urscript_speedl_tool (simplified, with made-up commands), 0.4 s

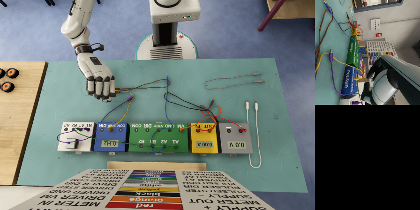R -271 634 234, -20 63 -75, 84 -29 -46, 4, tips 24 48 154, 25 86 157, 9 61 105, -14 57 94, -30 56 85. Base. Camera 774, -4 95 32, 100 5 0

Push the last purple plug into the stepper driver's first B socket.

speedl(in_tool([0.046, 0.016, -0.022, -0.03, 0.45, 0.18]), a=5)
rq_move(247)
set_thumb([0.000, 0.000, 0.000])
set_index([0.000, 0.000, 0.000])
set_middle([0.000, 0.000, 0.000])
set_ring([0.000, 0.000, 0.000])
set_little([0.000, 0.000, 0.000])
set_base([0.000, 0.000, 0.000])
